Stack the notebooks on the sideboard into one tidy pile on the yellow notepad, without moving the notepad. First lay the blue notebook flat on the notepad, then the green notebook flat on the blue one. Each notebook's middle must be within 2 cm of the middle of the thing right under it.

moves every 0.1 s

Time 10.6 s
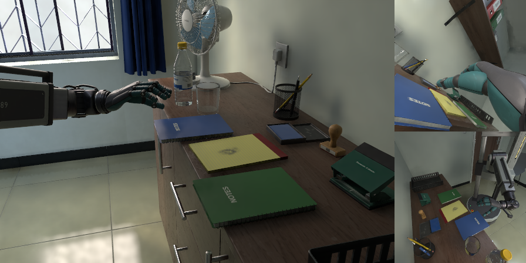C524 R474585469584552485552415491066t552522623i522604618m504602622r487601619l469590601e411573453

Rt467470500r501503501l503509499
Rt487488497r500501500
Rl501501500
R498505501499500497500t496501498i500497501m500496500r500496500l501500500
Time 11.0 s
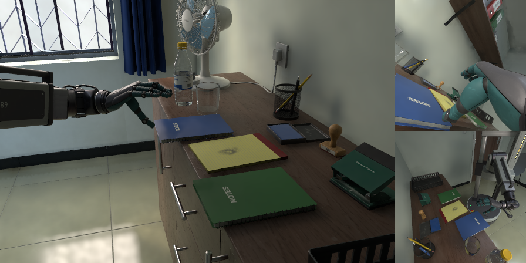C524 R474585469584552485552415490093t518491623i521604619m504605623r487606619l472600599e411573453

R493515502498500490500t497506499i500494502m500493500r500492500l500497501
R489524503497499484500t498509500i500491503m500490500r500489500l500494503
R488527503497499482500t499510500i500490502m500489500r500489500l500494503
R488527503497500482500t500511500i500490502m500489500r500489500
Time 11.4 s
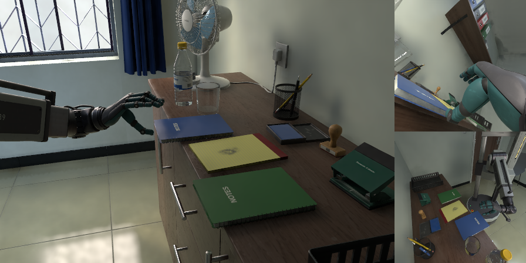C524 R470592470593535484534406494080t515500622i521595622m504595623r488595619l472595602e409589454

R488527503498500482500t500511500i500490501m500489500r500489500l500496502
R492526503497499481500t500510500i500491501m500489500r500489500l500494502
R498525503497499481500t500508500i500490500m500489500r500489500l500492503
R508520503498500485500t500506500m500495500r500495500l501492503
